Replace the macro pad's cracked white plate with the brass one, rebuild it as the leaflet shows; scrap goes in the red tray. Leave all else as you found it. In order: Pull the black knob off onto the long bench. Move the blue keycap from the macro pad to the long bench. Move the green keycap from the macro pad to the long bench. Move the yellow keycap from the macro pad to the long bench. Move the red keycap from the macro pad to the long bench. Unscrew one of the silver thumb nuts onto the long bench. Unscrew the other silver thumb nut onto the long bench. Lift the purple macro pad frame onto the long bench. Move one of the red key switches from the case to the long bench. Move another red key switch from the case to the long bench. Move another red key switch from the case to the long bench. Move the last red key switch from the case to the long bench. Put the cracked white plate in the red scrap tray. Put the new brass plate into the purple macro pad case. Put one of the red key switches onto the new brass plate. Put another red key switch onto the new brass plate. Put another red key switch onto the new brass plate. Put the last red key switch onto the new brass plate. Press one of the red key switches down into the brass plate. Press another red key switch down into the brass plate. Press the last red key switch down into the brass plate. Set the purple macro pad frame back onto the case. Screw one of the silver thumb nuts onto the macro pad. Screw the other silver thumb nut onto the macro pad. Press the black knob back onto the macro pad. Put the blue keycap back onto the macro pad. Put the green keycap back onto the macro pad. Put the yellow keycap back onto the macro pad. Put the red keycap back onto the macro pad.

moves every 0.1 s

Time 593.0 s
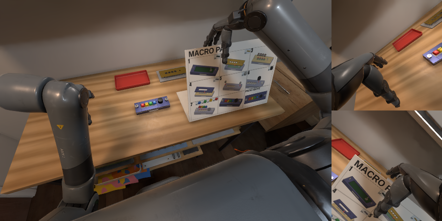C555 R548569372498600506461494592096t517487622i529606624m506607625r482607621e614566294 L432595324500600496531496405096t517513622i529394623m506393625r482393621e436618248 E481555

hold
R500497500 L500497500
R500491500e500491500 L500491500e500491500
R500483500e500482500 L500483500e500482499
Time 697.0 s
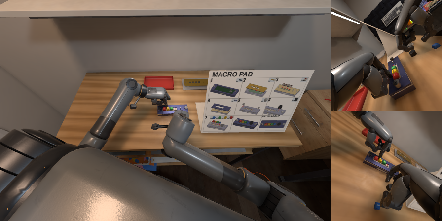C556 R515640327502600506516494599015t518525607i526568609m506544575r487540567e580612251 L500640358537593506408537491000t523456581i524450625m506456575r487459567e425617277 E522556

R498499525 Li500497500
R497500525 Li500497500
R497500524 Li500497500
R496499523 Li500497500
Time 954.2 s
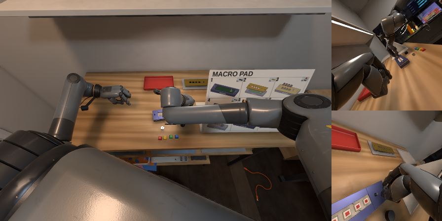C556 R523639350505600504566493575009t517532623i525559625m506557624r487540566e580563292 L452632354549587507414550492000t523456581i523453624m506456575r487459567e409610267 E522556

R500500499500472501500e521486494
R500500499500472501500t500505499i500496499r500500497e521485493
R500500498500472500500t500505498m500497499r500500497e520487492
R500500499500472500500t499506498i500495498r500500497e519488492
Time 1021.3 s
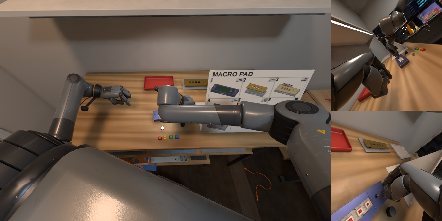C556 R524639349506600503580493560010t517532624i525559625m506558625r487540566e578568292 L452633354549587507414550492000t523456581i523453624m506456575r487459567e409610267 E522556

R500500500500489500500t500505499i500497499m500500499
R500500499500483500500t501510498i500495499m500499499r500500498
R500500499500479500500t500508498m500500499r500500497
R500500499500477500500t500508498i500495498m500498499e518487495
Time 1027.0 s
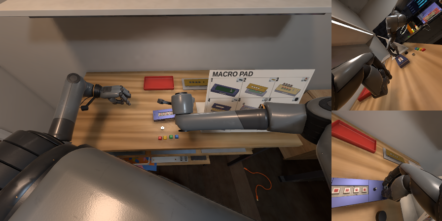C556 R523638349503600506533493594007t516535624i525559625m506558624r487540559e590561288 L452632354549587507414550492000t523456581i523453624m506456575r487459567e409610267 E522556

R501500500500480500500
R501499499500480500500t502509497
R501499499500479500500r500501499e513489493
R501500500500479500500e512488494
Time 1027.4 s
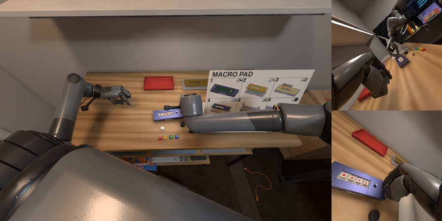C556 R523639350502600507503493600007t516535623i525559625m506558624r487542557e596557285 L452633354549587507414550492000t523456581i523453624m506456575r487459567e409610267 E522556

R501500500499479501500e511489494
R501500500499479501500e511491493
R501499500500482500500e508491495
R501499500500486500500
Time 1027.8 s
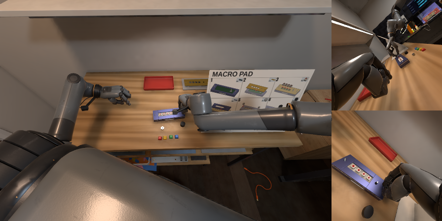C556 R523638350500600506475494597007t517536623i525559625m506558624r487542557e599552283 L452632354549587507414550492000t523456581i523453624m506456575r487459567e409610267 E522556

R501499500500491500500
R501498501
hold
hold
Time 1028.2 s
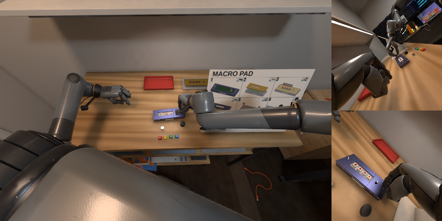C556 R523637350499600506469494595007t517536623i525559625m506558624r487542557e600551283 L452632354549587507414550492000t523456581i523453624m506456575r487459567e409610267 E522556

R500500500
hold
hold
hold
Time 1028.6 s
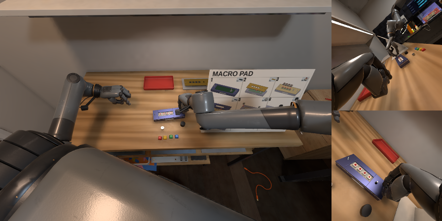C556 R523637350499600506470494595007t517536623i525559625m506558624r487542557e600551283 L452632354549587507414550492000t523456581i523453624m506456575r487459567e409610267 E522556

R500498500
R500496500
R500495500
R500496500
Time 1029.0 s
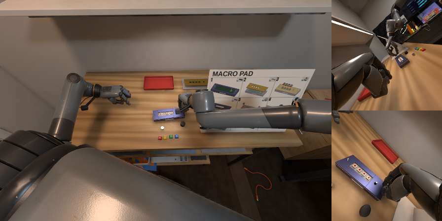C556 R523636350499600506470494595007t517536623i525559625m506558624r487542557e600550283 L452632354549587507414550492000t523456581i523453624m506456575r487459567e409610267 E522556

R500497499
hold
hold
hold
R499497499
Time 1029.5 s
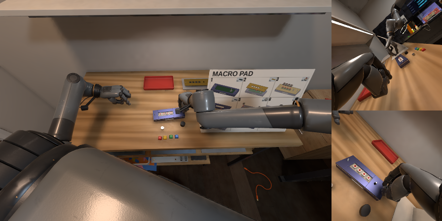C556 R523635350499600506470494595007t517536623i525559625m506558624r487542557e601550282 L452632354549587507414550492000t523456581i523453624m506456575r487459567e409610267 E522556

R497494497500501500500
R494495491500504500500
R491499486500507500500
R488501483500509500500
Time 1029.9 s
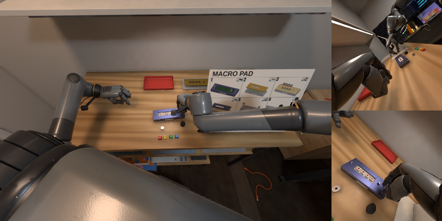C556 R520634345500600506477494597007t517536623i525559625m506558624r487542557e600551283 L452632354549587507414550492000t523456581i523453624m506456575r487459567e409610267 E522556

R488502482500509500500t502508498i499493498m500496498r500501499e494506504
R488502482500508500500e493504505
R489502483500508500500
R489502483500508500500
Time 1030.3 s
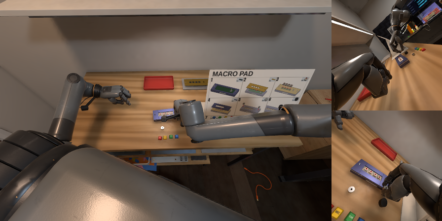C556 R515635338500600507489493599007t517535624i525559625m506557624r486543556e598554284 L452632354549587507414550492000t523456581i523453624m506456575r487459567e409610267 E522556

R489501482500509500500
R488503482500509500500
R489505484500508500500
R491510487500506500500
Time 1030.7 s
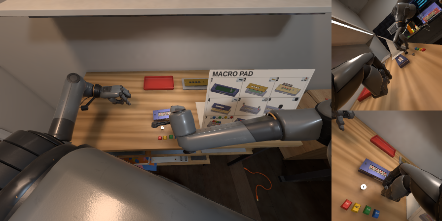C556 R511637331501600507502493600007t517535624i525559625m506557624r486543556e594559286 L452632354549587507414550492000t523456581i523453624m506456575r487459567e409610267 E522556

R494515491e490510503
R496516495499501499500
R497514497
R499510498500500500500
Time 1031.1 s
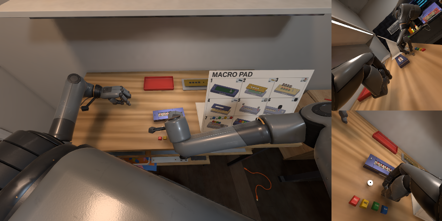C556 R509643329502600506503494600007t517535624i525559625m506557624r486543556e590564287 L452633354549587507414550492000t523456581i523453624m506456575r487459567e409610267 E522556

R500506499
R501503500
R500501500
hold
hold
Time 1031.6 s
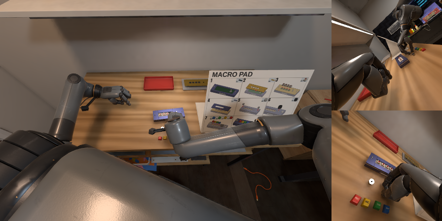C556 R509645328501600506503494600007t517535624i525559625m506557624r486543556e590565287 L452633354549587507414550492000t523456581i523453624m506456575r487459567e409610267 E522556

R501500500
R501501500
hold
R500501500
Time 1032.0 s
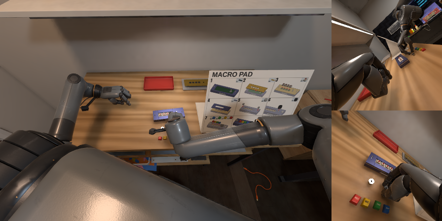C556 R509645328501600506503494600007t517535624i525559625m506557624r486543556e590565287 L452633354549587507414550492000t523456581i523453624m506456575r487459567e409610267 E522556

R500501500
R500501500
hold
hold
Rt500505499i500497499m500499500
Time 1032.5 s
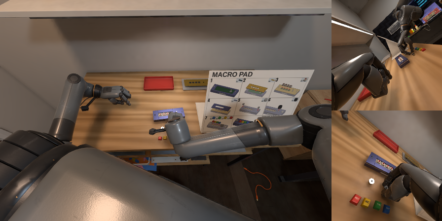C556 R509646328501600506503494600007t517535624i525559625m506557624r486543556e590565287 L452633354549587507414550492000t523456581i523453624m506456575r487459567e409610267 E522556

Rt500501500i500499500m500499500
Rt500499500i500501500m500501500
Rt501498500i500502500m500502500
Rt501498500i500503500m500503500
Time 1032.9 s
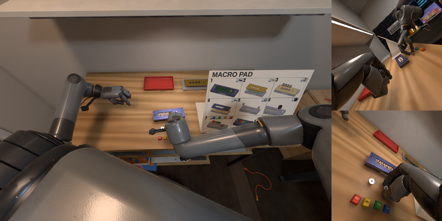C556 R509646328501600506503494600010t517533624i525560625m506559624r486543556e590565287 L452633354549587507414550492000t523456581i523453624m506456575r487459567e409610267 E522556

Rt500497500i500503500m500503500
Rt500496500i500504500m500504500
Rm500502500
Rt500498500
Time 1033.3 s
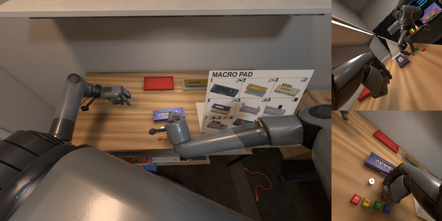C556 R509646328501600506503494600018t517529624i525564625m506562624r486543556e590565287 L452633354549587507414550492000t523456581i523453624m506456575r487459567e409610267 E522556

hold
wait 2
R500496500i500501500m500501500r500499504
R501491501t500498500i500502500m500503501r500498506
R500486503t500497500i500503500m500505501r500498507
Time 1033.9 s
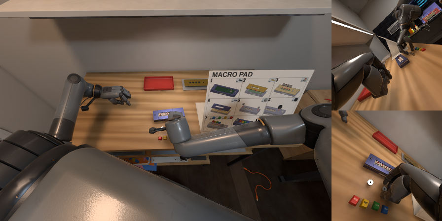C556 R509643329501600506503494600020t517528624i525566625m506564624r487541560e591564287 L452633354549587507414550492000t523456581i523453624m506456575r487459567e409610267 E522556

R499483505500498500500t500498500i500501500m500503501r500499506e502487503
R498484509500496500500t500494500i501506500m500507500r500499505
R498486515500495500500t500499500i500501500m500501500
R498488517500494500500t500494500i501506500m500506500
